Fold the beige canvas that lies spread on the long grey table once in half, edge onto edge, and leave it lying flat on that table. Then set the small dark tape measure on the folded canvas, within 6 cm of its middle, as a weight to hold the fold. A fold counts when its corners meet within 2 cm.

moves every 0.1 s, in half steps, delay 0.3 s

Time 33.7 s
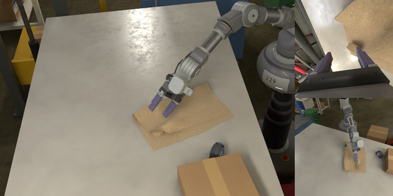C544 R486799531438566458563574523076e585735608

R497502487466532488500
R496504489466532488491
R498506489466530488500
R498508489466530488500
R495514487468530489500
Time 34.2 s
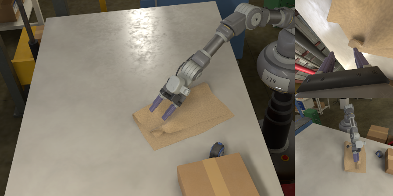C544 R486800528434561457571569489059e587736603

R496520483470530489500
R496526481472528489500
R496526483476524490500
R497524485477520491500
R496520489481516494500
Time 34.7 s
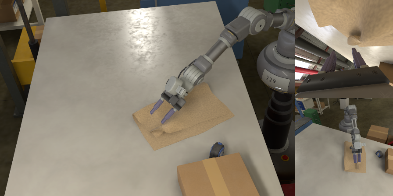C544 R485802525430557457572556459050e590738597

R498518491487514495500
R499514494490510498500
R499508496494506499500
R500504498
hold
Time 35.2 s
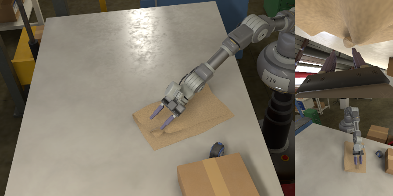C544 R484807523428555458568545442050e592743591

hold
hold
hold
R489508495
R476516488
R463524481
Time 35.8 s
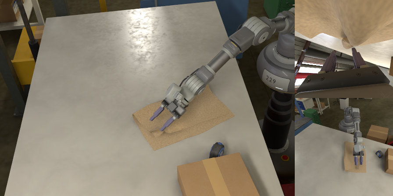C544 R484808522427555459566542438050e592745589

R460526479
R463522481
R471518485
R479512491
R491506496
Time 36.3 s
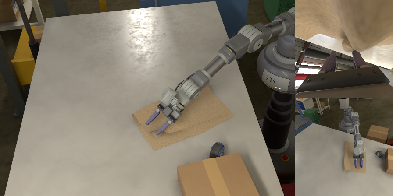C544 R478812519427555459566542438050e588754590

hold
hold
hold
R500498500500502500476
hold
hold
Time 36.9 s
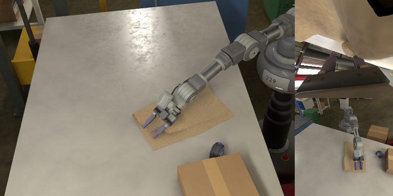C544 R475814517427555459566542438050e585766590

R500500500500500500500
hold
hold
hold
R502498502500500500490
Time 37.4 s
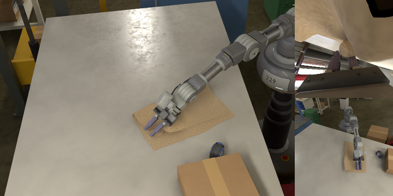C544 R475814517427555460566542437026e585766590

R502498502500500500490
R502498500500500500492
R500500500500500500492
R500500500500500500495
hold
